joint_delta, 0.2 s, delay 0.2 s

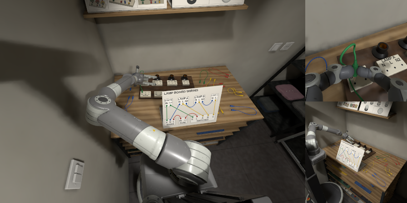R joints -58 79 -58 87 18 11 147, 819 102 109, 70 -42 -58, -52 -86 0, 4, tips 0 -16 158, 30 123 158, 0 11 161, -30 126 155. Torso joints 837. Base. Head -9 55. Camera 12 145 875, 56 -9 -82, -16 -99 0

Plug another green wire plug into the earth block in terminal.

R508551498474526482523496t500508495i500500500m500488493r500500500 B500500500
